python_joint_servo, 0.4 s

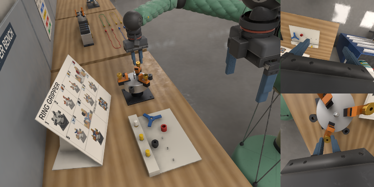R joints 103 51 -95 99 -81 93 -49, 800 -295 153, 0 0 -100, 99 12 0, 24. L joints 140 54 -114 108 121 -98 50, 655 301 376, 0 0 -100, 0 100 0, 110. Torso joints 549. Camera 964 657 686, -13 -78 -61, -97 24 -10
right.servo_j([1.801, 0.894, -1.660, 1.734, -1.419, 1.629, -0.850])
right.gripper.move(0.024)
left.servo_j([2.439, 0.942, -1.998, 1.894, 2.117, -1.704, 0.881])
left.gripper.move(0.110)
torso.move(0.549)

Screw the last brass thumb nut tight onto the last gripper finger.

right.servo_j([1.832, 0.892, -1.702, 1.736, -1.405, 1.608, 0.018])
right.gripper.move(0.000)
left.servo_j([2.438, 0.942, -1.998, 1.895, 2.116, -1.703, 0.882])
torso.move(0.550)
